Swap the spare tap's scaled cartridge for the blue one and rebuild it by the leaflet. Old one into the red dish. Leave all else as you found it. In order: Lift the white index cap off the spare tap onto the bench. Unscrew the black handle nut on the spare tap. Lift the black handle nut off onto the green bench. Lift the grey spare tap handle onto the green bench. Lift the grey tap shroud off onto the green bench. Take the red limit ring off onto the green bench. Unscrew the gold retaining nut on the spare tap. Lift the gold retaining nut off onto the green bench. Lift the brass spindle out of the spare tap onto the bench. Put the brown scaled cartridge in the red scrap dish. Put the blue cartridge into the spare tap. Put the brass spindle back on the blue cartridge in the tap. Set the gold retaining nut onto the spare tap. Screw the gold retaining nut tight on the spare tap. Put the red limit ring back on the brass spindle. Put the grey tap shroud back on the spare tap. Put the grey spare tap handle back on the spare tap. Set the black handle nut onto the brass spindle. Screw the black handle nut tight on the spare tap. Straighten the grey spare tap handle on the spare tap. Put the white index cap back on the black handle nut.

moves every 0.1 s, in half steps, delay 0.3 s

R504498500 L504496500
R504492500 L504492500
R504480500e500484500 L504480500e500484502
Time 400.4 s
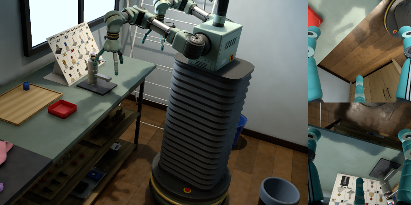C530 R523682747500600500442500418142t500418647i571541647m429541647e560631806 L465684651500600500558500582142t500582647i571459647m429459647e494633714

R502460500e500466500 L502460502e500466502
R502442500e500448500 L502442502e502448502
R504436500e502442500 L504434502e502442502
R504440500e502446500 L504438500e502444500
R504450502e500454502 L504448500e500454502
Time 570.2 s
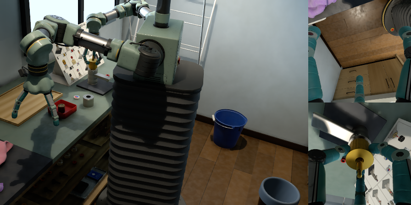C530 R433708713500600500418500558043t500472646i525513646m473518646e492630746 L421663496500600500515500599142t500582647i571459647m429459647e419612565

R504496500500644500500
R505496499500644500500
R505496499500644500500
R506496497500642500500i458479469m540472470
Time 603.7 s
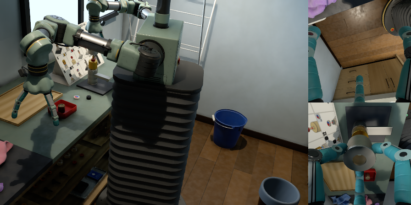C530 R433685714500600500555500416050t500467645i528517646m471517646e495632747 L421663497500600500515500599142t500582647i571459647m429459647e419612565

hold
hold
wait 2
R505512503496500502500
R509528508490500506500
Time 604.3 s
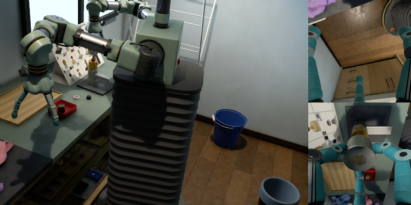C530 R433685713500600500555500416050t500467645i528517646m471517646e495632747 L421663497500600500515500599142t500582647i571459647m429459647e419612565

R512542511484500507500
R510544510483500509500
R507540508487500506500i464479478m537475476
R505532503493500505500
R503520499
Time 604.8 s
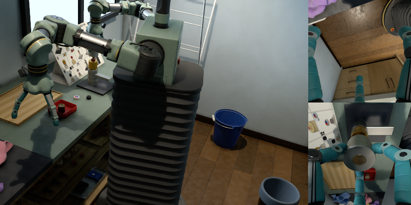C530 R434689714497600495555497416050t500467645i528517645m471517646e499635748 L421663496500600500515500599142t500582647i571459647m429459647e419612565

R500512496
R500504493
R499500490
R497498489
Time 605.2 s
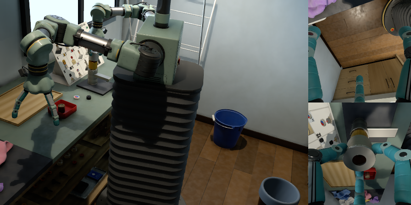C530 R434696716494599489555494417050t500467645i528517645m471517646e503637749 L421663497500600500515500599142t500582647i571459647m429459647e419612565

R497498489
R499500490504500498500
R499502490506500497500
R499504490512500495500
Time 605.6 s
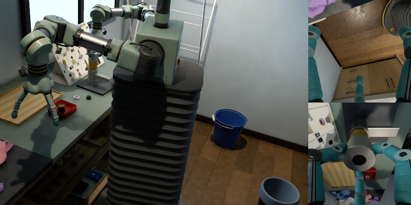C530 R434697715494599489555494417050t500467645i528517645m471517646e502638749 L421663496500600500515500599142t500582647i571459647m429459647e419612565

R499506490515500495500
R500506493513498494500
R500504496510498494500
hold
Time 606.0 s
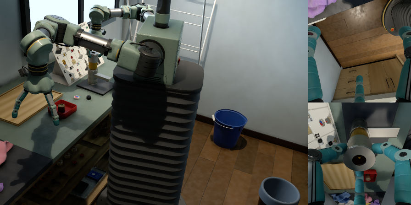C530 R433698714496600493555496416050t500467645i528517645m471517646e500638748 L421662497500600500515500599142t500582647i571459647m429459647e419612565

hold
R503498499
hold
Ri465478478
